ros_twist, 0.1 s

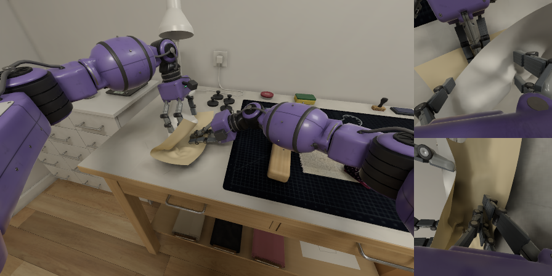R 691 207 14, 1 85 -53, 0 -53 -85, 2. L 693 237 72, -7 -26 -96, -99 9 4, 128. Camera 197 23 429, 75 21 -63, 26 -96 0

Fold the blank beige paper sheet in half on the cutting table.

right_twist: {linear: {x: 0.005, y: -0.024, z: 0.097}, angular: {x: 0.00, y: 0.00, z: 0.00}}
right_gripper: {position: 0.005}
left_twist: {linear: {x: 0.000, y: 0.000, z: 0.000}, angular: {x: 0.00, y: 0.00, z: 0.00}}
left_gripper: {position: 0.127}
